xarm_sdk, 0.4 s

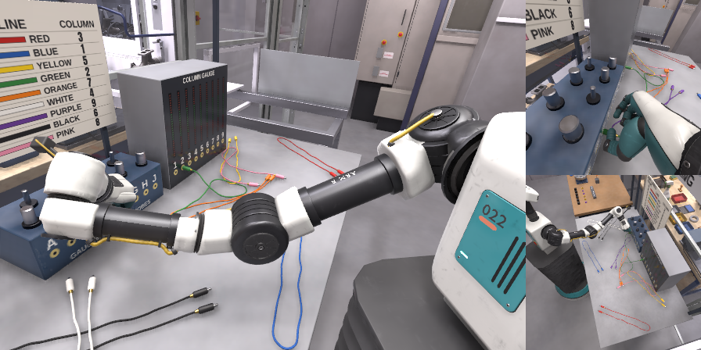R 635 -408 97, 40 -27 -88, -56 -83 0, 10, tips 17 29 107, 18 66 108, 7 43 73, -10 40 62, -21 39 58. Base. Camera 399 192 515, -18 -86 -48, -98 17 8
arm.set_servo_cartesian([634.5, -408.3, 96.8, -179.8, -28.6, -34.3])
arm.set_gripper_position(93)
arm.move_thumb(17.1, 28.9, 106.6)
arm.move_index(17.5, 65.5, 107.7)
arm.move_middle(6.7, 43.3, 73.0)
arm.move_ring(-10.0, 39.9, 62.4)
arm.move_little(-21.2, 38.7, 58.1)
base.move(0.0, 0.0, 0.0)

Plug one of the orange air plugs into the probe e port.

arm.set_servo_cartesian([635.0, -409.1, 104.4, -179.9, -28.6, -34.3])
arm.set_gripper_position(90)
arm.move_thumb(17.1, 29.1, 106.6)
arm.move_index(16.9, 65.4, 108.0)
arm.move_middle(6.7, 43.5, 73.5)
arm.move_ring(-10.0, 39.9, 65.7)
arm.move_little(-20.8, 38.7, 59.4)
base.move(0.2, 0.0, 0.0)
